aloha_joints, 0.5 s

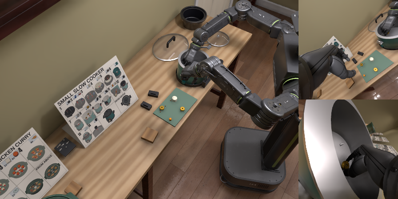R joints 89 45 -103 90 104 -38 -48, 584 -136 68, 27 -5 -96, 18 98 0, 16, tips 14 18 105, 13 57 105, 6 37 58, -8 35 52, -18 34 46. L joints 129 50 -112 94 107 -61 13, 563 198 320, -1 -1 -100, -87 49 0, 20, tips 13 -17 104, 13 -62 105, 6 -37 62, -9 -34 55, -19 -34 49. Torso joints 732. Base. Camera 568 1145 1399, 12 -59 -80, -98 -19 0
[2.250, 0.869, -1.958, 1.644, 1.871, -1.057, 0.229, 0.24, 0.013, -0.017, 0.104, 0.013, -0.062, 0.105, 0.006, -0.037, 0.062, -0.009, -0.034, 0.055, -0.019, -0.034, 0.049, 1.553, 0.780, -1.796, 1.566, 1.820, -0.666, -0.839, 0.20, 0.014, 0.018, 0.105, 0.013, 0.057, 0.105, 0.006, 0.037, 0.058, -0.008, 0.035, 0.052, -0.018, 0.034, 0.046, 0.732, 0.000, 0.000, 0.000]

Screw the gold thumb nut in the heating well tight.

[2.249, 0.868, -1.958, 1.643, 1.871, -1.057, 0.228, 0.24, 0.014, -0.016, 0.104, 0.014, -0.061, 0.105, 0.006, -0.037, 0.062, -0.009, -0.034, 0.055, -0.018, -0.034, 0.049, 1.553, 0.780, -1.795, 1.565, 1.821, -0.665, -0.840, 0.09, -0.002, 0.026, 0.105, 0.028, 0.051, 0.106, 0.006, 0.037, 0.057, -0.008, 0.035, 0.052, -0.018, 0.034, 0.046, 0.732, 0.000, 0.000, 0.000]
